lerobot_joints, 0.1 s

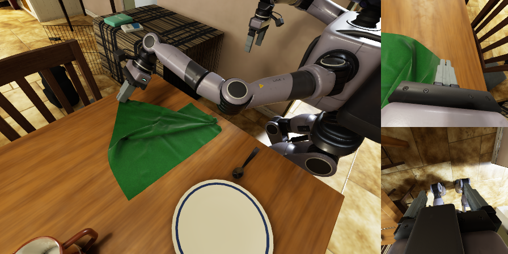R joints 103 6 -85 86 103 -97 81, 403 18 889, 0 0 -100, 0 -100 0, 94. L joints 74 59 -55 59 -146 87 65, 531 671 858, 19 63 -75, 96 -28 0, 2. Torso joints 209. Camera 40 888 1278, 42 -51 -75, -73 -68 6
{"right_j1.pos": 103.1, "right_j2.pos": 5.8, "right_j3.pos": -85.2, "right_j4.pos": 85.7, "right_j5.pos": 102.6, "right_j6.pos": -97.0, "right_j7.pos": 81.3, "right_grip.pos": 100, "left_j1.pos": 74.1, "left_j2.pos": 59.2, "left_j3.pos": -55.1, "left_j4.pos": 59.3, "left_j5.pos": -146.1, "left_j6.pos": 87.0, "left_j7.pos": 65.5, "left_grip.pos": 2, "t1.pos": 208.6}

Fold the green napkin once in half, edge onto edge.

{"right_j1.pos": 103.1, "right_j2.pos": 5.8, "right_j3.pos": -85.2, "right_j4.pos": 85.7, "right_j5.pos": 102.6, "right_j6.pos": -97.0, "right_j7.pos": 81.3, "right_grip.pos": 100, "left_j1.pos": 74.3, "left_j2.pos": 60.0, "left_j3.pos": -54.8, "left_j4.pos": 60.0, "left_j5.pos": -145.6, "left_j6.pos": 87.5, "left_j7.pos": 64.7, "left_grip.pos": 0, "t1.pos": 208.6}
